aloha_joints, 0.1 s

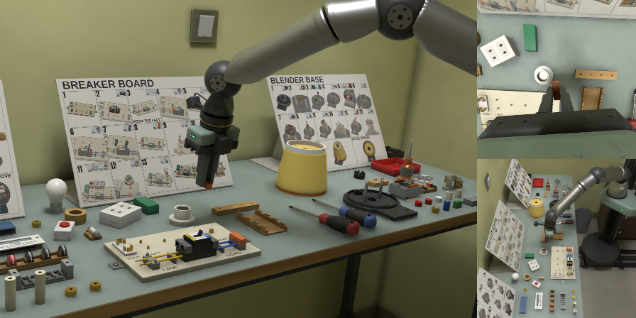R joints 3 62 -11 62 6 50 30, 730 -127 100, 11 -10 -99, -67 -75 0, 13. Torso joints 587. Camera 601 1122 500, 5 -96 -27, -99 -7 9
[0.059, 1.081, -0.194, 1.077, 0.112, 0.869, 0.520, 0.12, 0.587]

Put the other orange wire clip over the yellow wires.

[-0.009, 1.099, -0.209, 1.035, 0.115, 0.901, 0.607, 0.03, 0.587]
